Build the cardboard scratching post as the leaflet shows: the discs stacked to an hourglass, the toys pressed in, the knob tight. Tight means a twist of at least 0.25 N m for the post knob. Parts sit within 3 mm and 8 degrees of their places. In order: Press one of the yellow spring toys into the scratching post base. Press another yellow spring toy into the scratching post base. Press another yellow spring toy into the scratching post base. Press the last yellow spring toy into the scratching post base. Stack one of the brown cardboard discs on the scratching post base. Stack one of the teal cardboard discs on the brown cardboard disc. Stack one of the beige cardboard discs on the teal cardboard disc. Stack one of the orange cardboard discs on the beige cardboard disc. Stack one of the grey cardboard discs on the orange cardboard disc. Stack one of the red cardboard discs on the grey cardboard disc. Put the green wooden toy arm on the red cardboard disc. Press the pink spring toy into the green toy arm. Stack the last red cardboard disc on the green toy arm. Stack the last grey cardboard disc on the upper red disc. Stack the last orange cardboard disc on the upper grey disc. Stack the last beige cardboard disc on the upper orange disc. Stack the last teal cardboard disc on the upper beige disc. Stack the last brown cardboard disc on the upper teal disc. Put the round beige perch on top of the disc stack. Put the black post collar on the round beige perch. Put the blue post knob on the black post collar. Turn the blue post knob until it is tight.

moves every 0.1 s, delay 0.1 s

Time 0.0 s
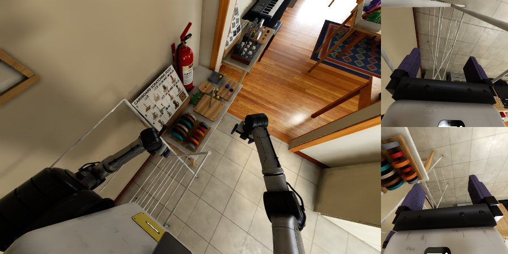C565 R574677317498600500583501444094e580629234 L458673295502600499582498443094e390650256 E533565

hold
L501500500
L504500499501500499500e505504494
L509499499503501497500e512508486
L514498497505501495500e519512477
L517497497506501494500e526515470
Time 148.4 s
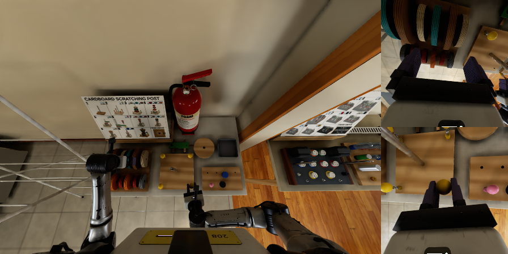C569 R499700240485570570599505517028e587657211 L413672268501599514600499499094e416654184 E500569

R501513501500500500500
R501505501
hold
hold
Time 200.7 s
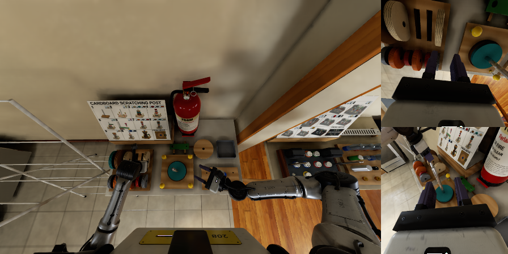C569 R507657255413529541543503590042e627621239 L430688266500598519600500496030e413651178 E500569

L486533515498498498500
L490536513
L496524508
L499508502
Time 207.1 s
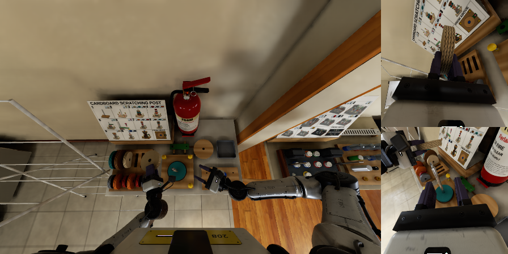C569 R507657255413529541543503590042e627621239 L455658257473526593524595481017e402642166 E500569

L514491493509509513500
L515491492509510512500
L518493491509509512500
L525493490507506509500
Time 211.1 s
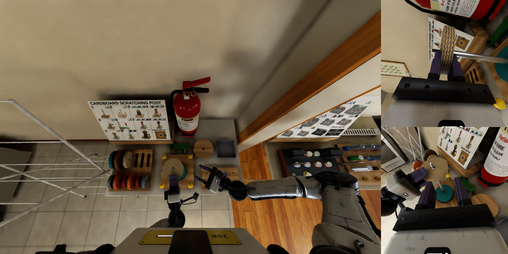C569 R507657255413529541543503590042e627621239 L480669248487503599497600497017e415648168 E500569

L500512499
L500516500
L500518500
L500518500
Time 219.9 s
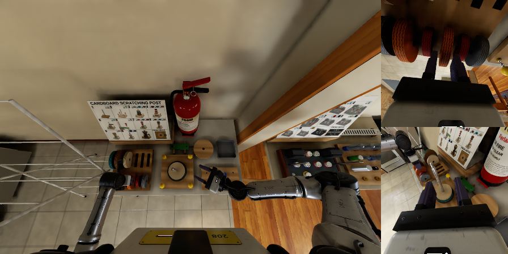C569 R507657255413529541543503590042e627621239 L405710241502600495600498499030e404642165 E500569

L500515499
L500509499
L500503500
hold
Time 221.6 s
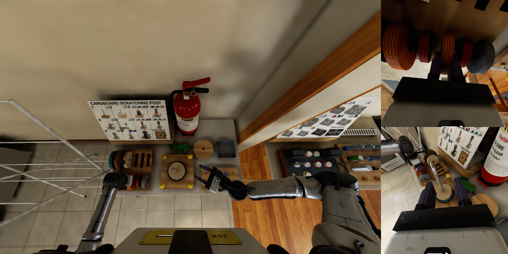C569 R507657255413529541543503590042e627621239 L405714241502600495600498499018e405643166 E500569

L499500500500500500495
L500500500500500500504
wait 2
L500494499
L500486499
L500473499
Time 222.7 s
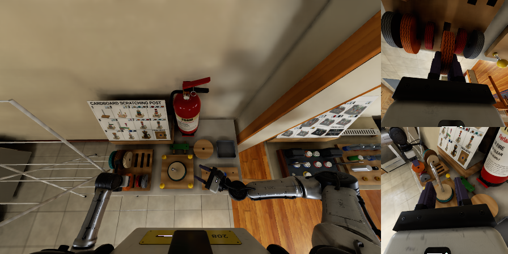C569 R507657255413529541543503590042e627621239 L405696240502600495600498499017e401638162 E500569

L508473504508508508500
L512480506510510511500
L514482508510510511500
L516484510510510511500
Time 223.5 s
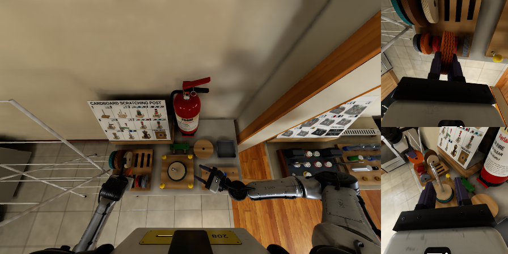C569 R507657255413529541543503590042e627621239 L417678247475594524592530476017e402637159 E500569

L520487510510511511500
L519488510510510511500
L520488510510510510500
L520488508510510510500
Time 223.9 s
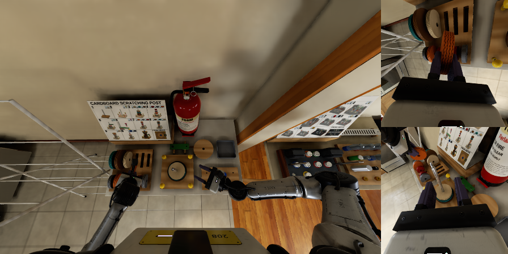C569 R507657255413529541543503590042e627621239 L426673251466584542581549469017e405639159 E500569

L519488506510510511500
L519488506511511511500
L519489506511511511500
L518490505510510511500
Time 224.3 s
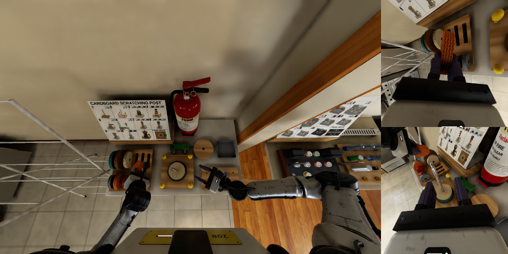C569 R507657255413529541543503590042e627621239 L434668253461570560567566466017e407639159 E500569

L518489504510510511500
L517489503510510511500
L517490503510510511500
L517491502510510510500
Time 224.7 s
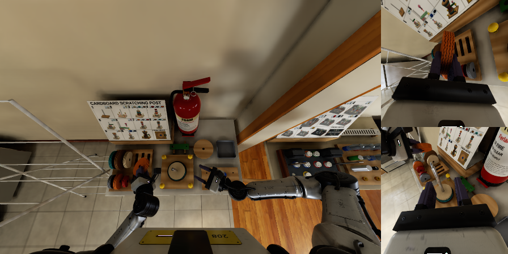C569 R507657255413529541543503590042e627621239 L442663255461553575549581468017e408640158 E500569

L517490501510511511500
L517490499510511511500
L518490498510511511500
L518491498510510511500
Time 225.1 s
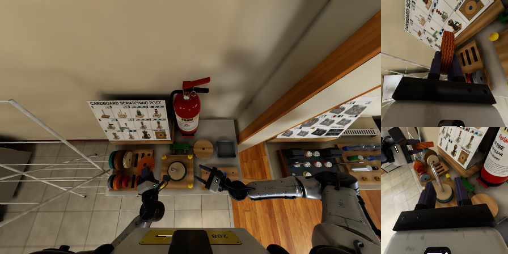C569 R507657255413529541543503590042e627621239 L449659255466535587531592474017e407639158 E500569

L517492498510510510500
L517492498510510510500
L516492497510510511500
L517493496511511511500
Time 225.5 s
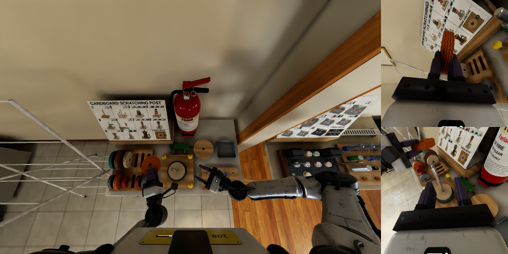C569 R507657255413529541543503590042e627621239 L457656253476517595512598485017e405639160 E500569

L519493495510510510500e492502510
L526493493507507508500
L533495490504504505500
L540502491
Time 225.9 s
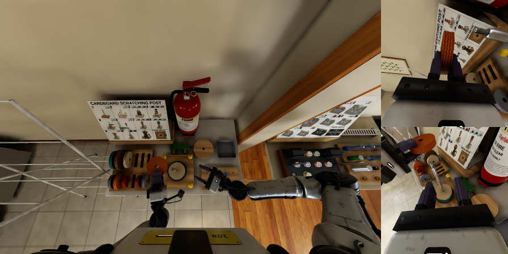C569 R506657255413529541543503590042e627621239 L467653250486503599498600497017e407641161 E500569

L539509494
L525511498
L508510500
L499506501
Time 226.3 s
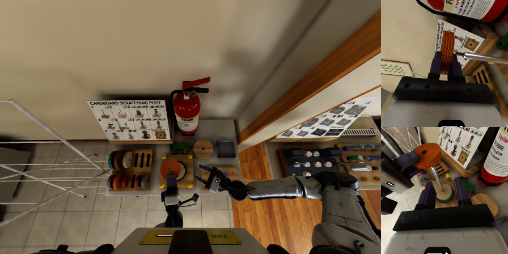C569 R507657255413529541543503590042e627621239 L480657248487502599497600498017e417645161 E500569

hold
hold
hold
hold
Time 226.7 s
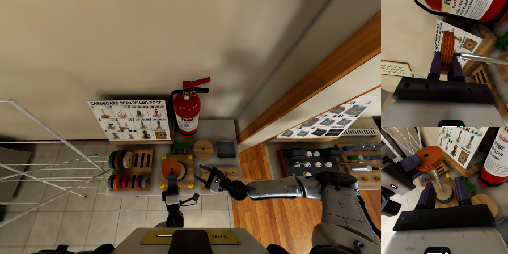C569 R507657255413529541543503590042e627621239 L479658249487502599497600498017e417645162 E500569

hold
L500502501
L501504501
L501505502
L501505502
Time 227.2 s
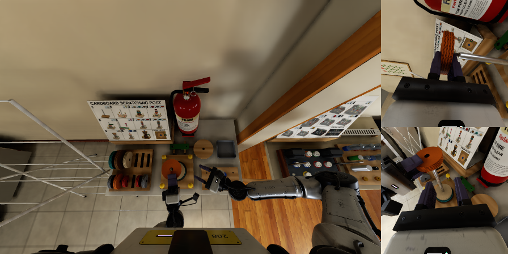C569 R507657255413529541543503590042e627621239 L480659249487502599497600498017e417646162 E500569

L501505502
L500505501
L500505500
L500506499
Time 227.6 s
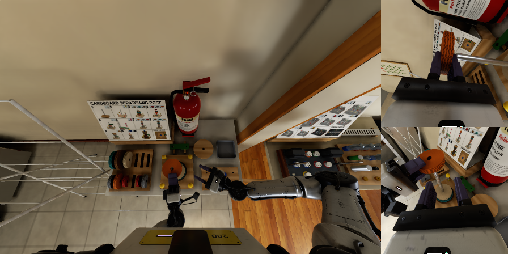C569 R507657255413529541543503590042e627621239 L480661250487502599497600498017e417646163 E500569

L500506500
L500506500
L500505500
L500506500
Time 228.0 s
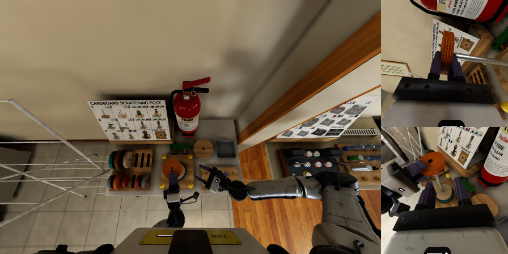C569 R507657255413529541543503590042e627621239 L480663249487502599497600498017e418646164 E500569

L500506500
L500505500
L500505500
L500506500
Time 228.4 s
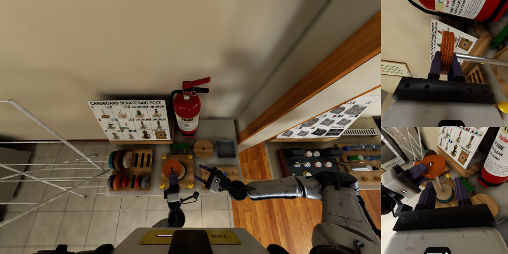C569 R507657255413529541543503590042e627621239 L480666249487502599497600498017e418647164 E500569

L500506500
L500506500
L500506500
L500505500
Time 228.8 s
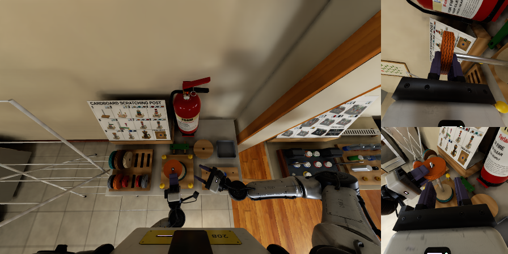C569 R507657255413529541543503590042e627621239 L480668249487502599497600498017e418647165 E500569

L500503500
hold
hold
hold
L500504500
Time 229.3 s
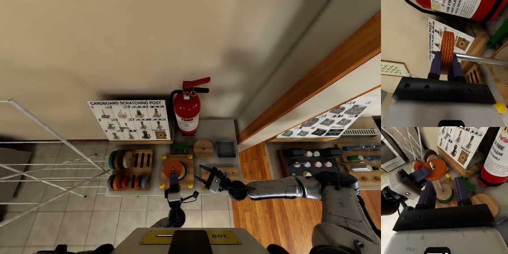C569 R507657255413529541543503590042e627621239 L480670249487502599497600498017e418647165 E500569

L500511500
L500516500
L501517500
L501518501
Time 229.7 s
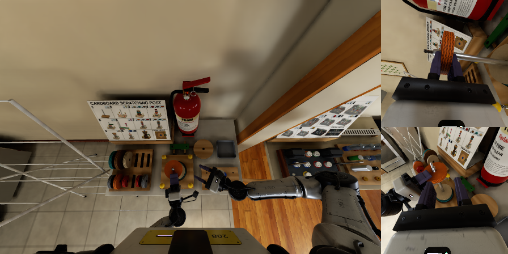C569 R507657255413529541543503590042e627621239 L480675249487502599497600498017e419648167 E500569

L500518501
L500518500
L500518500
L501518501
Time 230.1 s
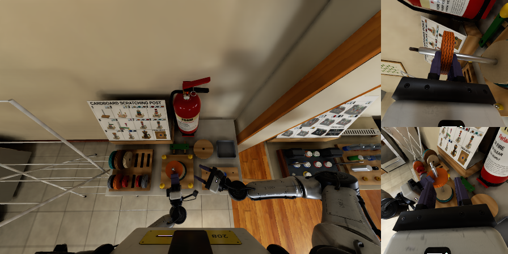C569 R507657255413529541543503590042e627621239 L480683249487502599497600498017e421650169 E500569

L501518501
L501517500
L501517500
L501518500
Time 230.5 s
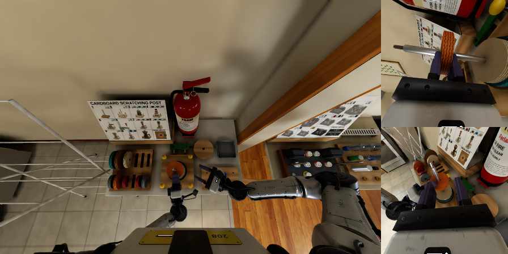C569 R507657255413529541543503590042e627621239 L480691249487501599497600498017e423651172 E500569

L501518500
L501518500
L500518500
L500518500500500500500
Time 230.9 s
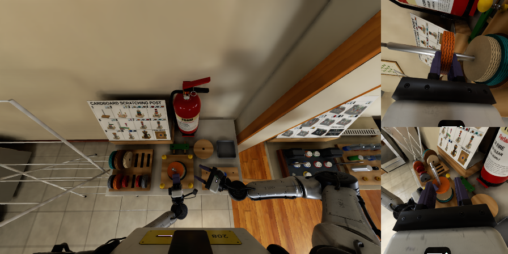C569 R507657255413529541543503590042e627621239 L480699249487502599497600498017e425653175 E500569

L501517501
L501517501
L500518501
L500514501
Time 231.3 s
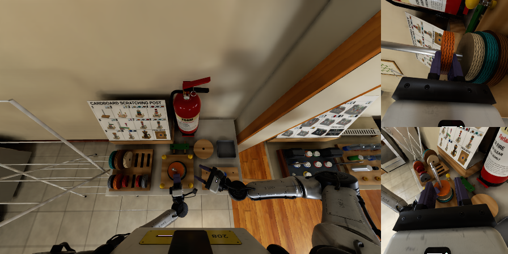C569 R507657255413529541543503590042e627621239 L480706250487501599497600498017e429655178 E500569

L501507501500500500500
hold
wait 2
L500499501500500500515
L500499501500500500506
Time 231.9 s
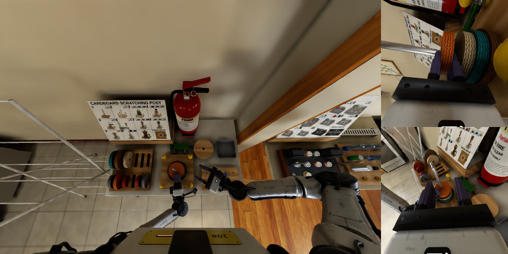C569 R507657255413529541543503590042e627621239 L480708250487501599497600498017e430655179 E500569

hold
L500500500
L500501496
L501500490
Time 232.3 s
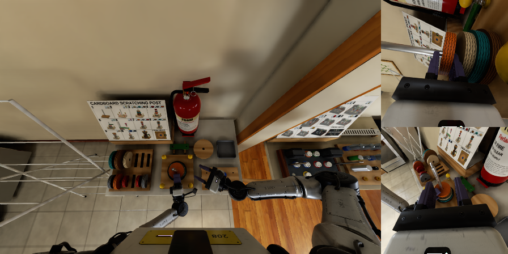C569 R507657255413529541543503590042e627621239 L480708250487501599497600498023e430655179 E500569

L502500485
L502500483
L502500484
L502500485
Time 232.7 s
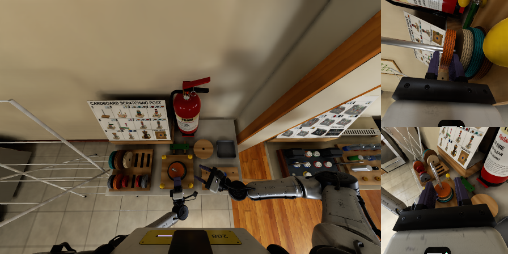C569 R507657255413529541543503590042e627621239 L481708244487502599497600498023e430654176 E500569

L502500489
L501500494
hold
hold
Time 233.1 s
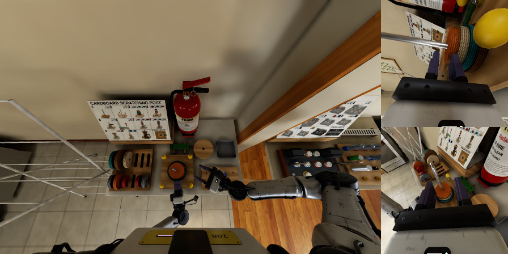C569 R507657255413529541543503590042e627621239 L481708240487501599497600498023e431654174 E500569

hold
L496487498498498497506
L491475497495495493500
L487475496492492491500
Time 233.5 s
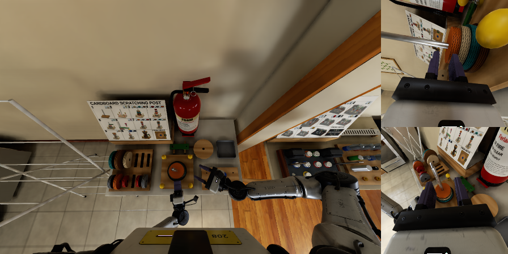C569 R507657255413529541543503590042e627621239 L480704240485504599500600496023e427652170 E500569

L486480498490491489500
L486484499490490488500
L485486499490490488500
L485489499490490489500
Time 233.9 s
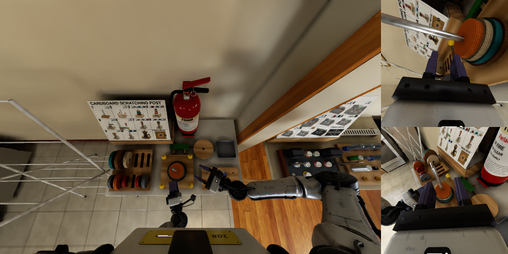C569 R507657255413529541543503590042e627621239 L474695239473522594518597483029e424647162 E500569

L484490500490489489500
L484491501490489488500
L484492501490490488500
L483493501490490489500
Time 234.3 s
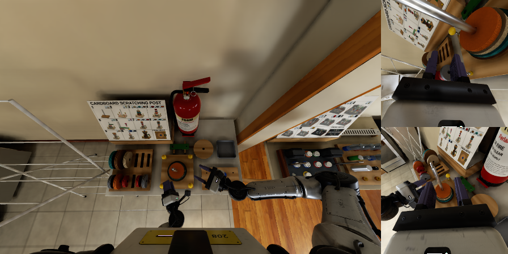C569 R507657255413529541543503590042e627621239 L468691239465541584538588473029e423643155 E500569

L483494502490489489500
L484495502490489488500
L484496501490490488500
L484496501490490489500
